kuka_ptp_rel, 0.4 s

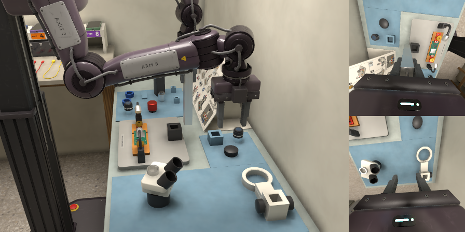R joints 11 4 2 94 16 -105 72, 501 -281 237, 0 1 -100, 100 0 0, 50. L joints 87 9 -112 89 -68 -3 -99, 432 -5 248, 0 0 -100, -100 -1 0, 28. Torso joints 888. Base. Camera 269 -968 655, 10 86 -49, 99 -12 -1

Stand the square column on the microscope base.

R: PTP_REL {A1 0.11, A2 -0.01, A3 0.03, A4 -0.19, A5 -0.01, A6 0.05, A7 -0.02}
L: PTP_REL {A1 -0.92, A2 3.12, A3 -0.23, A4 9.56, A5 -0.31, A6 -4.43, A7 5.77}
L: GRIP(12.0)
